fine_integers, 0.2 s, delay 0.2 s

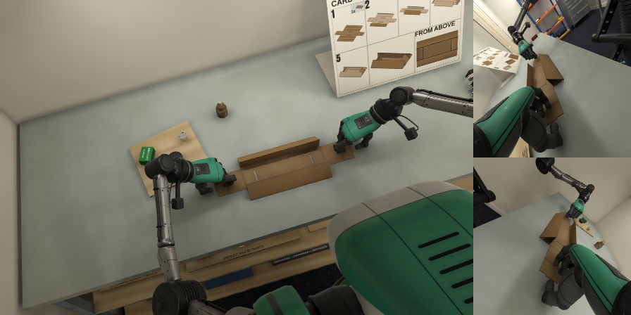R 472 -200 1, 0 13 -99, 13 98 13, 17, tips 17 24 106, 17 70 107, 6 43 74, -10 40 66, -21 39 60. L 528 192 -2, -1 -11 -99, 15 98 -11, 18, tips 17 -24 106, 17 -70 107, 6 -43 74, -10 -40 66, -22 -39 59. Base. Camera -3 251 1082, 48 -12 -87, -39 -91 -10
47240,-20041,74,-2061,-31216,-2024,1719,1669,2432,10605,1696,6955,10735,622,4347,7397,-995,4012,6601,-2136,3906,5964,52758,19219,-246,-2297,-31248,1803,1798,1689,-2386,10567,1713,-7040,10745,627,-4327,7434,-977,-3971,6642,-2169,-3882,5930,0,0,0

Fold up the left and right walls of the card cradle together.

47276,-19995,-394,-2069,-31221,-2020,1694,1665,2413,10612,1663,6965,10736,620,4349,7351,-1071,4021,6607,-2087,3832,5972,52698,19116,-635,-2308,-31233,1794,1846,1682,-2335,10640,1713,-7055,10751,559,-4330,7402,-981,-3963,6644,-2148,-3882,5897,-3,-7,-1
